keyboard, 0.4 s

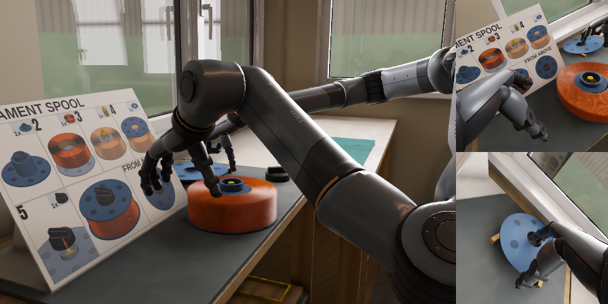R -40 315 1163, -3 100 0, -98 -3 22, 89, tips 17 -7 123, 28 96 126, 6 100 125, -13 41 67. L -73 229 715, 17 95 26, 84 0 -54, 96, tips 17 13 122, 29 -106 123, 6 -107 125, -18 -107 121. Camera 361, 0 23 97, 100 1 0

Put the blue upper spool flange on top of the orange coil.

R> f10 w1
